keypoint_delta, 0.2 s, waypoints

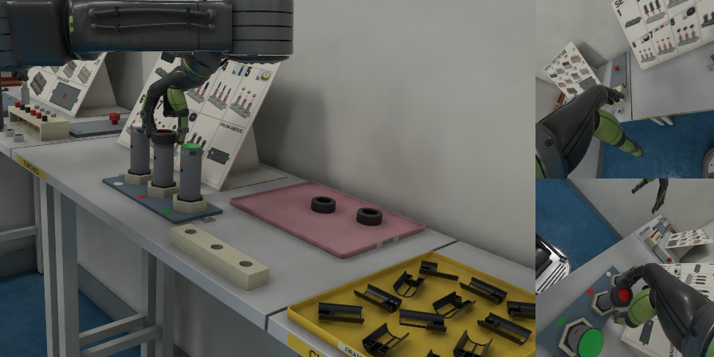R -173 294 1152, 0 100 0, -82 0 57, 55, tips 15 12 124, 24 82 125, 7 82 126, -10 40 66, -21 39 59. L -549 240 1318, 1 100 0, -46 0 -89, 96, tips 15 12 123, 21 -106 124, 4 -106 125, -13 -107 122, -28 -104 102. Base. Camera 422, 2 31 95, 100 -7 0

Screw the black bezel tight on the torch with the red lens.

R500500500507500532492500471t500504500i500497500m500496500r500500500l500501499 L500500501499500499499500499 B500500500
